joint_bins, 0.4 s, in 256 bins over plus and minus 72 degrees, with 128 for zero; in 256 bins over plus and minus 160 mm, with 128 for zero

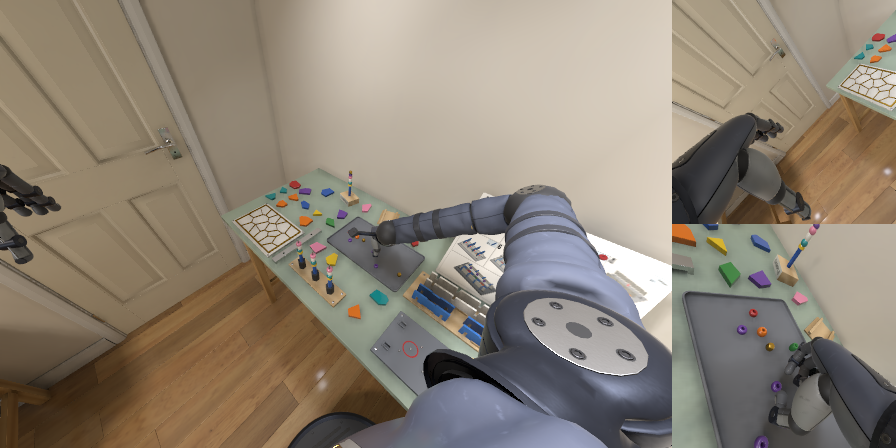R joints 71 67 -110 97 30 -51 100, 515 -444 23, 0 0 -100, 81 -58 0, 14, tips 17 27 106, 17 67 108, 6 44 74, -10 40 66, -21 40 59. L joints 76 37 -35 106 55 -115 42, 548 217 439, 0 0 -100, -100 0 0, 96, tips 15 12 123, 21 -106 124, 4 -106 125, -13 -107 122, -28 -104 102. Torso joints 753. Base. Head -31 44. Camera 121 -42 669, 62 -37 -69, -51 -86 0

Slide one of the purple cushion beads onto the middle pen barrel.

124 125 128 124 125 131 131 36 128 128 128 128 128 128 128 128 128 128 128 128 128 128 128 128 128 128 128 128 128 128 255 128 128 128 128 128 128 128 128 128 128 128 128 128 128 128 128 128 128 128 128 128
